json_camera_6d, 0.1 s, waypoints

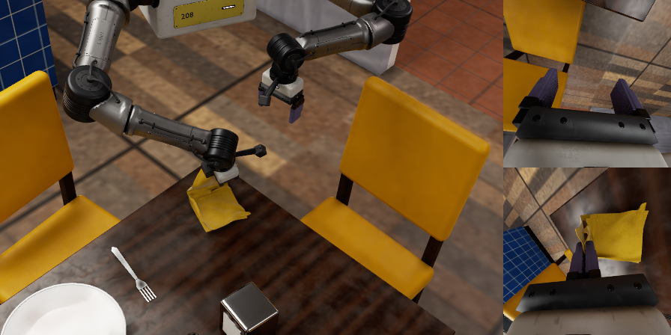R -77 15 1727, -3 35 94, 44 85 -30, 2. L 73 -155 1746, -6 70 71, -78 -48 41, 88. Base. Camera 2103, 6 -70 -71
{"right": {"position": [-0.077, 0.015, 1.727], "rotation": [0.897, -0.403, 0.181, 0.441, 0.846, -0.300], "gripper": 0.002}, "left": {"position": [0.073, -0.155, 1.746], "rotation": [-0.625, 0.530, -0.572, -0.778, -0.477, 0.408], "gripper": 0.088}, "base": [0.000, 0.000, 0.000]}

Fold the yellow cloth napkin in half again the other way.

{"right": {"position": [-0.062, 0.060, 1.731], "rotation": [0.923, -0.350, 0.159, 0.367, 0.925, -0.096], "gripper": 0.000}, "left": {"position": [0.072, -0.156, 1.746], "rotation": [-0.625, 0.530, -0.573, -0.778, -0.478, 0.408], "gripper": 0.088}, "base": [0.000, 0.000, 0.000]}
